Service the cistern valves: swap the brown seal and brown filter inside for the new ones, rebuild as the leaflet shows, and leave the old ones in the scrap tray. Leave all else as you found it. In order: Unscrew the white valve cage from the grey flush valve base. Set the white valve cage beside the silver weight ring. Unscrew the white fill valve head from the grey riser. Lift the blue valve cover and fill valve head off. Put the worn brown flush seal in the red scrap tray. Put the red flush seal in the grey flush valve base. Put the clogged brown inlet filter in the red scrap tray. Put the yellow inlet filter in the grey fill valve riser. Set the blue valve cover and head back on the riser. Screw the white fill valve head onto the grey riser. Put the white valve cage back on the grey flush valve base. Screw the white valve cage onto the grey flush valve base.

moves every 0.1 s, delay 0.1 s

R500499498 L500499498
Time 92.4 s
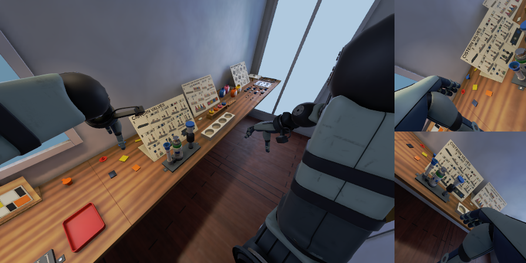C539 R558590347500600500445500584081t513490603i518589604m503589605r489590602e543505281 L434569332500600500554500416081t513510603i518411604m503411605r489410602e438514242 E466539

E509501
E533504
E567507
E600511
R499499499 E623513
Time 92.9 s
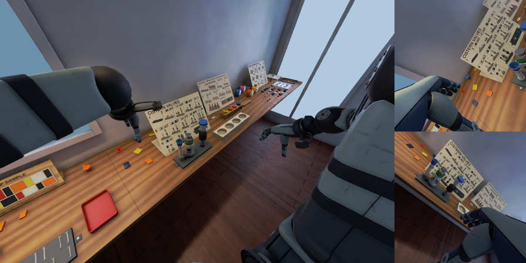C540 R576590336500600500459500591081t513490603i518589604m503589605r489590602e551505274 L451569341500600500540500409081t513510603i518411604m503411605r489410602e441514251 E476540

E632514
E624514
E601511
E566507
hold
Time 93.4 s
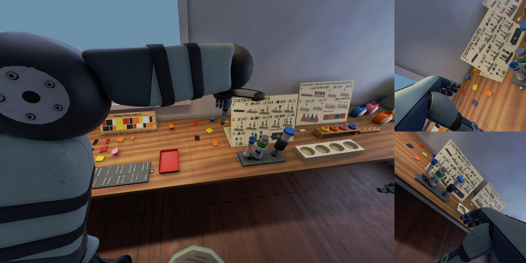C544 R624588270500600500521500598081t513490603i518589604m503589605r489590602e567503234 L526567347500600500479500402081t513510603i518411604m503411605r489410602e465512280 E512544

hold
hold
hold
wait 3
R499496499e501497501 L498496499e501498501
R499489499e501491501 L498490499e501491501
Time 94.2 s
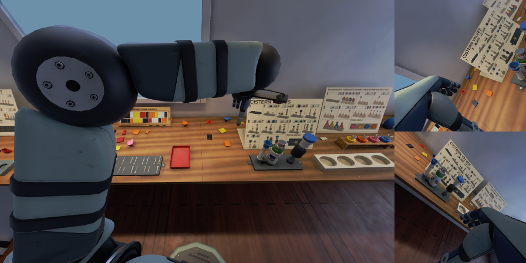C544 R627588260500600500528500596081t513490603i518589604m503589605r489590602e567503229 L535567344500600500471500404081t513510603i518411604m503411605r489410602e469512283 E516544

R498482499e501483500 L499482499e501484501
R498475499e499479500 L498476499e502479500
R498472499e498478499 L498472499e502478499
R499475499e500479500 L498475499e502479499
R499477499e501479501 L499477499e502480500
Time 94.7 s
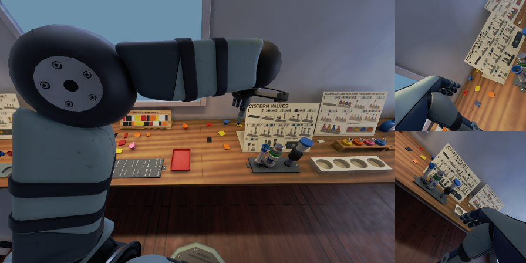C544 R627587260500600500528500596081t513490603i518589604m503589605r489590602e566503228 L535566344500600500471500404081t513510603i518411604m503411605r489410602e469512282 E516544

R499479499e501479501 L499480500e501480501
R499479499e501479501 L499480500e501480501
R498479499e501479501 L498479499e501480501
R498479499e501479501 L498478499e501480501
R498482499e503480502 L498482499e500480502
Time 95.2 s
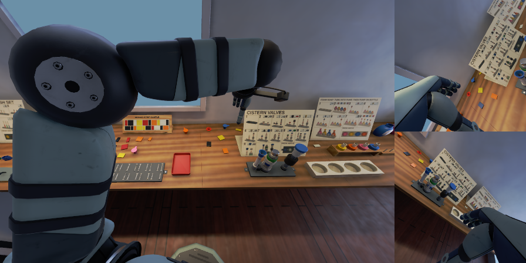C544 R627587260500600500528500596081t513490603i518589604m503589605r489590602e566503228 L535566344500600500471500404081t513510603i518411604m503411605r489410602e469512282 E516544

R498489499e504485502 L498489499e500485503
hold
R499499500 L499500499
hold
hold
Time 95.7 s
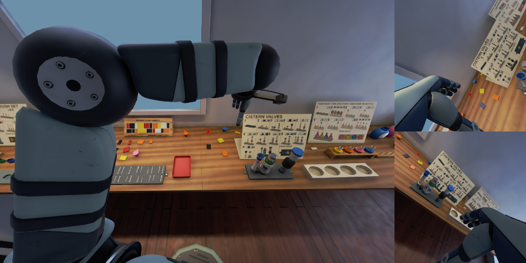C544 R627588260500600500528500596081t513490603i518589604m503589605r489590602e567503229 L535568344500600500471500404081t513510603i518411604m503411605r489410602e469512283 E516544

hold
B500498501
B501493503
B503486506
B505479509
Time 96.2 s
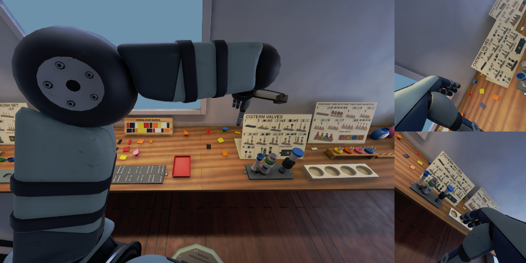C544 R627588260500600500528500596081t513490603i518589604m503589605r489590602e568503228 L535567344500600500471500404081t513510603i518411604m503411605r489410602e470512283 E516544

B507471512
B509464514
B510458517
B511453520
B512449522
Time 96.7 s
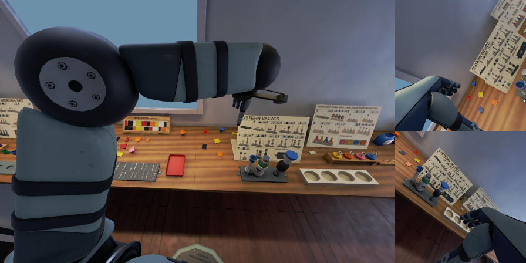C544 R627588260500600500528500596081t513490603i518589604m503589605r489590602e565503228 L535567344500600500471500404081t513510603i518411604m503411605r489410602e467512283 E516544

B513445523
B514442524
B515440525
B515439525
B515439525
